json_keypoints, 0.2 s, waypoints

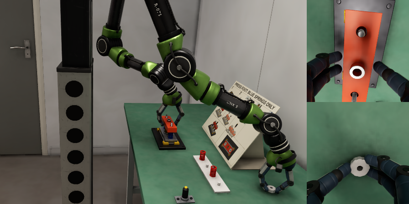R 564 -388 819, -4 3 -100, -84 54 5, 20, tips 0 -18 145, 12 18 146, -12 20 147. L 288 45 887, -5 0 -100, 100 0 -5, 49, tips 0 33 145, 12 -33 147, -12 -33 147. Base. Camera -16 -1132 1366, 18 94 -30, 98 -17 7
{"right": {"points": [569.4, -391.0, 938.6, 580.8, -398.5, 817.7, 547.5, -377.3, 819.8], "thumb": [0.0, -17.5, 144.8], "index": [11.5, 18.4, 145.9], "middle": [-11.5, 19.7, 146.6]}, "left": {"points": [293.9, 45.3, 1006.9, 322.5, 45.0, 885.4, 253.9, 45.3, 888.6], "thumb": [0.0, 33.2, 145.3], "index": [11.5, -32.8, 146.9], "middle": [-11.5, -32.5, 146.7]}, "base": [0.0, 0.0, 0.000]}

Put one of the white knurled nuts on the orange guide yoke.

{"right": {"points": [569.1, -390.9, 938.3, 574.1, -394.4, 817.8, 553.4, -381.2, 819.1], "thumb": [0.0, -2.1, 138.6], "index": [11.5, 6.9, 142.3], "middle": [-11.5, 5.9, 141.8]}, "left": {"points": [293.7, 45.4, 1007.0, 322.7, 45.1, 885.5, 253.3, 45.4, 888.8], "thumb": [0.0, 34.0, 145.3], "index": [11.5, -33.1, 146.9], "middle": [-11.5, -32.4, 146.7]}, "base": [0.0, -0.1, 0.000]}
